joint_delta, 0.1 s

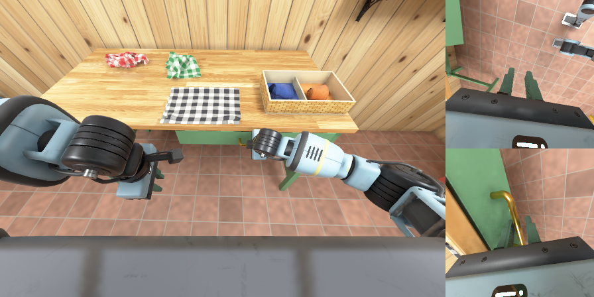R joints 85 31 -78 98 -151 74 160, 590 -136 712, 54 0 -84, -84 1 -54, 24. L joints 120 49 -93 141 -102 89 3, 360 176 861, 14 0 -99, -99 -1 -14, 24. Torso joints 355. Base. Head 0 55. Camera 204 0 1245, 57 0 -82, 0 -100 0

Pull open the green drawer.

R500500500500500500500485 B500500500
